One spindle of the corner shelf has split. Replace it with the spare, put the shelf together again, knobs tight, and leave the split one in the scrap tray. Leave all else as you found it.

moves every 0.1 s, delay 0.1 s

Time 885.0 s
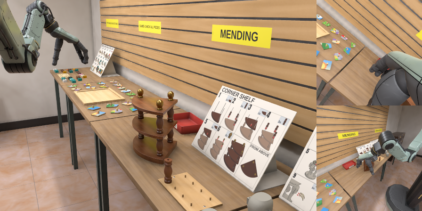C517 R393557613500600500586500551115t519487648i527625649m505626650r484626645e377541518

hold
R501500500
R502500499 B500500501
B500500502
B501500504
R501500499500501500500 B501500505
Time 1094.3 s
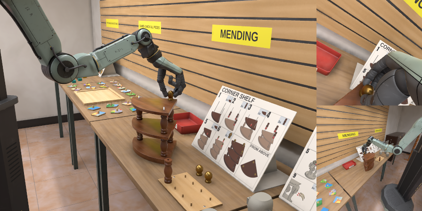C517 R512584566501600500597499523019t519537648i530574649m507575649r486551567e417546502

R501500499501483501500
R501500499501483501500t499516495i498493498m500493497
R501500500500482500500t499514496i498494498m500494498
R501500499500482500500t499512496i499495498m500495498
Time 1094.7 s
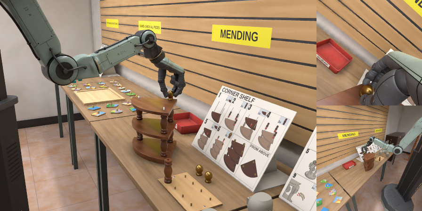C517 R512584566500600500588499548019t519537648i531574650m508575649r486551567e419547499

R501500499500482501500
R501500499501482501500t498511496i499495498
R501500499501482501500t499514496i499494498m500494498
R501500499500482500500t500519495i498492498m500492497
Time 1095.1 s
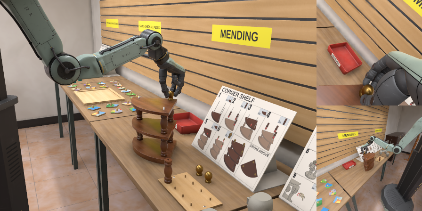C517 R512584566501600500571499571020t519536648i531574649m508575649r486551567e421546498

R500500499500482500500t500521493i498490497m500491496
R501500499500483501500
R501500500500483501500i498489496m500489496
R501500500500482501500t499519494i498489497m500490497
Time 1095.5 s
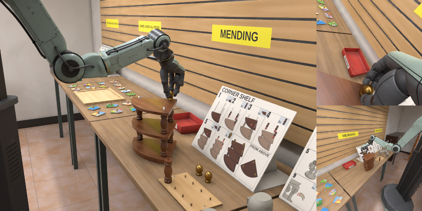C517 R511584566501600500549499587019t519537648i531575649m508575649r486551567e426544497

R501500500500482501500
R501500500500482501500i499490497
R501500500500482501500t499518495i499491497m500492497
R501500500500482501500t499515496i499492498
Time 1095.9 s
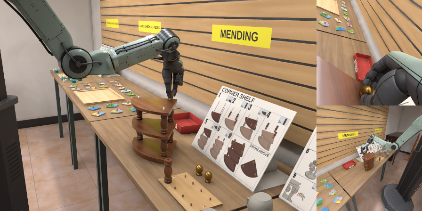C517 R512584566501600501522499597019t519537648i531574650m508575650r486551567e433540498

R501500500500482501500t499514496i498494498m500494497
R501500500500482501500t499512497i498495499m500495498
R501500500499482501500t499511497
R501500500499482501500t499510497
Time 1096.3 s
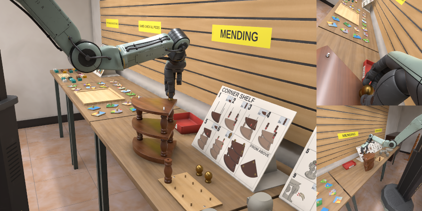C517 R512584566500600501495499600019t519536648i531574650m508575650r486551567e440535500

R501500500500482501500i499495498
R501500500500482501500t499509498m500495499
R500500500500482500500t499510497
R500500501499482500500t499513496i499493498m499493497
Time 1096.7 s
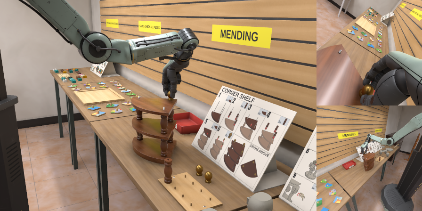C517 R512584566500600501467499594020t519536648i531575650m508575650r486551567e448528504

R500500501499482501500t500514496
R500500500500482501500t500515496i499493498
R500500500500482501500t500517495i498492498m500492497
R500500501499482500500t500518495
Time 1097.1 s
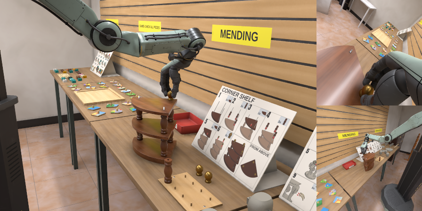C517 R512584566500600501442499582019t519536648i531574649m508575649r486551567e456520508

R500500501499485500500t500517495
R500500501499489501500
R500500501499493501500t500515496m500493498
hold
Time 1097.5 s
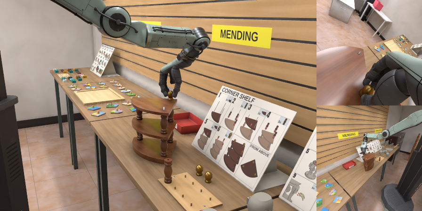C517 R512584566500600500425500567019t519537648i531574650m508575649r486551567e463508513

Rt499514496i499493498m500494498
Rt499513497
Rt499511497i499494498m500495498
Rt500505499i499497499m500498499
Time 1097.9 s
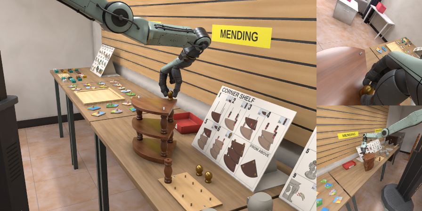C517 R512584566500600500424500565019t519536648i531574650m508575650r486551567e464506514

Rt500500499i499500500m500501500
R500500501t500499500i500501500
Ri500501500m500501500
R500500501500506500500i500501500m500501500
R500500501500513500500t500499500i500502500m500502500
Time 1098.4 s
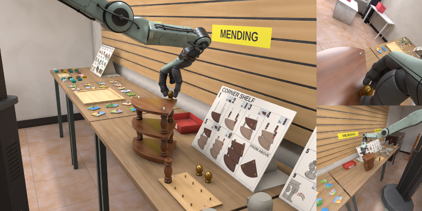C517 R512584566499600500425500566024t519534648i531576650m508576650r486551567e464506514

R499501499500519500500t500495500i500506500m500506500r500499502
R499501499500524500500t500490500i500510500m500510500r500498506
R499500499500526500500t501490500i500510500m500510500r500499506
R499500499500529499500t501495500i500506500r500499507
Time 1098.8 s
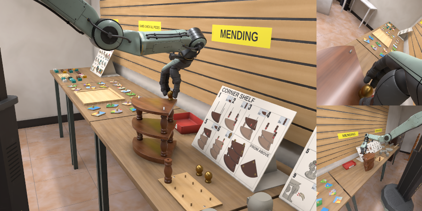C517 R512584566499600500449500586038t519527649i531584650m508584650r486550571e456520508

R500501500501533499500r500499506
R499501500501535500500r500499505
R499501500500535500500
R499501500500536500500
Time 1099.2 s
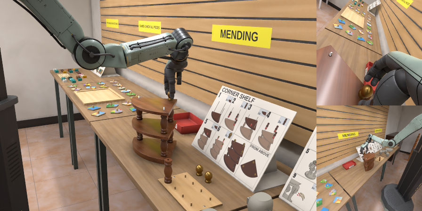C517 R512584566499600500497500600045t520524648i531588650m508588650r486549579e442534501

R500501500500536499500r500500501
R500500500500535499500
R499500500500534500500
R500501500500532499500
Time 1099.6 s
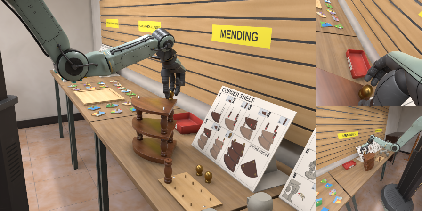C517 R512584566499600501550500587045t520524648i531588650m508588650r486549580e428543498

R500501500499531499500
R500500500499531499500
R500500501500531499500
R500501501500532500500
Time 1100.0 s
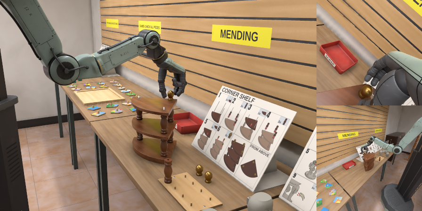C517 R512584566500600501585500553045t520524648i531588650m508588650r486549580e420546499

R500501500499532500500
R500501500498532500500
R500501501499533500500
R500500501499534500500
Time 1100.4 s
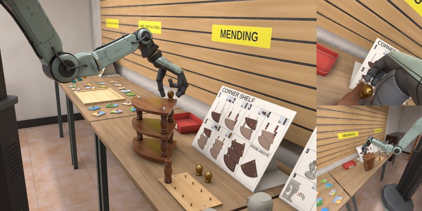C517 R512584566500600501600500506045t520524648i531588650m508588650r486549580e418546503

R500500500498535500500
R500500501498536500500
R500500501499536500500
R500499500499536500500
